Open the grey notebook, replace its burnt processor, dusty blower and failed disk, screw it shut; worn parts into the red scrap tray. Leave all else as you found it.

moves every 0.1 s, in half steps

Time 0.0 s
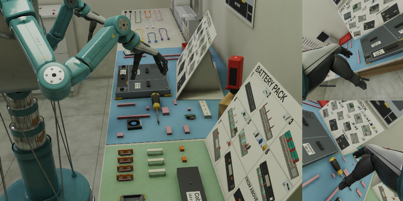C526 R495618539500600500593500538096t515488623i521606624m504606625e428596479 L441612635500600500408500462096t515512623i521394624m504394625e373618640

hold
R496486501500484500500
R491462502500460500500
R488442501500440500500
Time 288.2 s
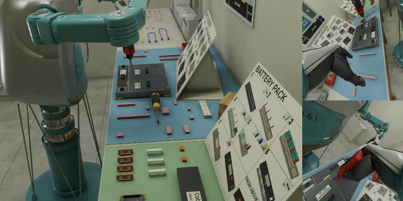C526 R476603591497600508462491592035t519513625i521564626m504563625e479563496 L465613684500600500434500575060t515506624i515404627m506457574e384579721

R588476517500536500500e503478510
R616490521500548500500e506484518
R628496524500554500500e508484524
R624498522499552498500e510486530
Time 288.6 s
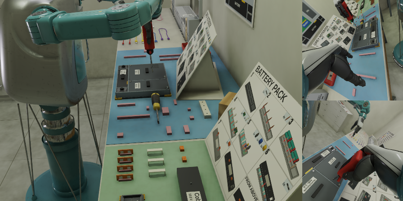C526 R500601596499600508495492600035t517513625i521564626m504563625e480559499 L465613684500600500434500575060t515506624i515404627m506457574e384579721

R603502518500542497500e510488530
R572508513500530497500t499544486
R536516508
R509516506
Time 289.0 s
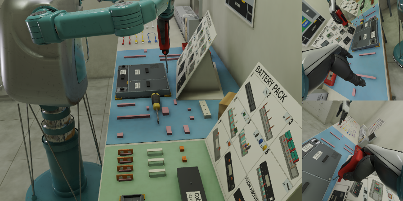C526 R512603598501600508512492599035t515513625i521563626m504564625e482559504 L465613684500600500434500575060t515506624i515404627m506457574e384579721

R500510503
hold
R499500498500502500500
hold
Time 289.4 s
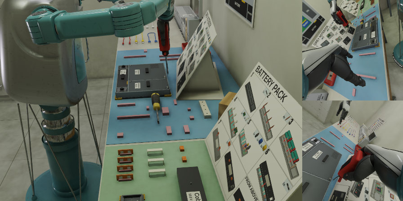C526 R512604598501600508513492599035t515513624i521563626m504564625e482559504 L465613684500600500434500575060t515506624i515404627m506457574e384579721

hold
hold
R499500498502500509500
R499502498502500516500
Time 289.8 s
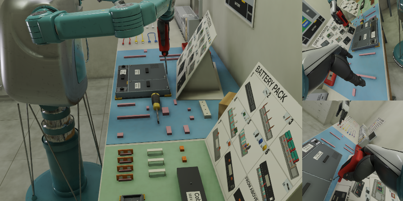C526 R512604598499600509513491599035t515513624i521563626m504564625e482560504 L465613684500600500434500575060t515506624i515404627m506457574e384579721

R499504498502500513500
R499504498
R497504500
R498506501
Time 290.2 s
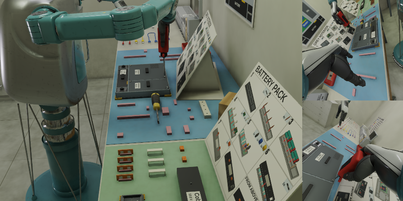C526 R512606598493599510514491599035t515513624i521563626m504564625e482562505 L465613684500600500434500575060t515506624i515404627m506457574e384579721

R500506500
R500504500
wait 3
R500502500
R500506500
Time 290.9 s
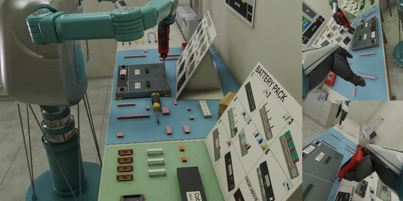C526 R512607598493599510514491599035t515513624i521563625m504564625e483563505 L465613684500600500434500575060t515506624i515404627m506457574e384579721

R500510500
R499512498
R499512498
R499514498499500498500
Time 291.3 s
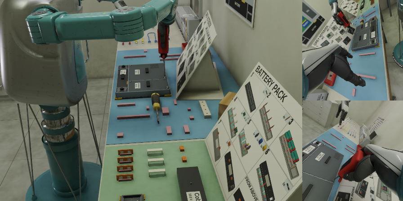C526 R511607598494599510514491599035t514513624i521563625m504564625e483563505 L465613684500600500434500575060t515506624i515404627m506457574e384579721

R500514500496500495500
R499514498498500494500
R500514497498500494500
R500514497498500494500
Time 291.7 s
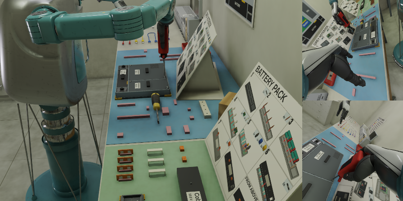C526 R511607598498600509514491599035t514513624i521563625m504564625e482562504 L465613684500600500434500575060t515506624i515404627m506457574e384579721

R500514497498500494500
R500514497498500494500
hold
hold
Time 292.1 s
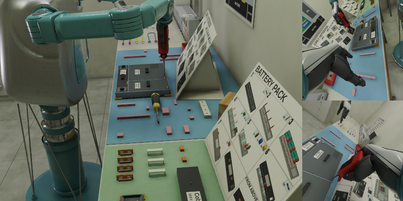C526 R511607598501600509513491599035t514513624i521563625m504564625e482561504 L465613684500600500434500575060t515506624i515404627m506457574e384579721

hold
R500514497
hold
R502516499t503544486m501483493
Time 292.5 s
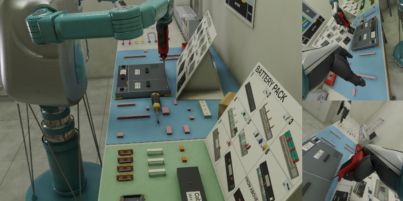C526 R511607598501600509513491599035t514513624i521563625m504564625e482561504 L465613684500600500434500575060t515506624i515404627m506457574e384579721

hold
hold
R502514496
hold
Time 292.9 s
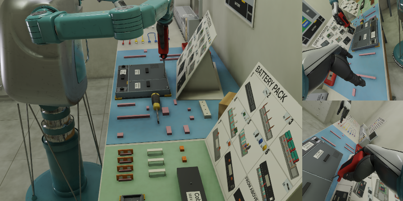C526 R511608598501600509513491599035t515513624i521563625m504564625e482561504 L465613684500600500434500575060t515506624i515404627m506457574e384579721

R500514497
hold
hold
hold
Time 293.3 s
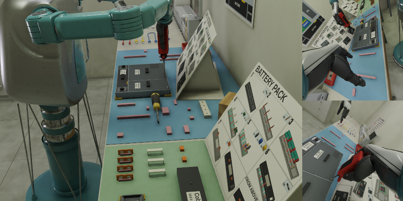C526 R511608598501600509513491599035t515513624i521563625m504564625e482562504 L465613684500600500434500575060t515506624i515404627m506457574e384579721

R502516499
hold
hold
R502514496
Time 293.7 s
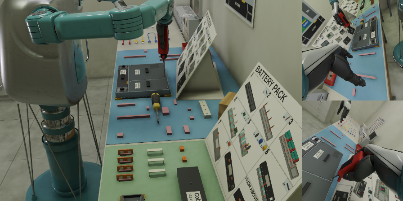C526 R511608598501600509513491599035t515513624i521563625m504564625e482562504 L465613684500600500434500575060t515506624i515404627m506457574e384579721

hold
hold
R500514497
hold
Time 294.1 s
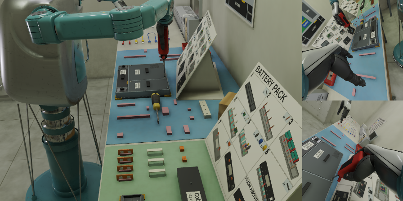C526 R511608598501600509513491599035t514513624i521563625m504564626e482562504 L465613684500600500434500575060t515506624i515404627m506457574e384579721

hold
hold
R503514498499502498500t506544486i498472487m501483492
hold
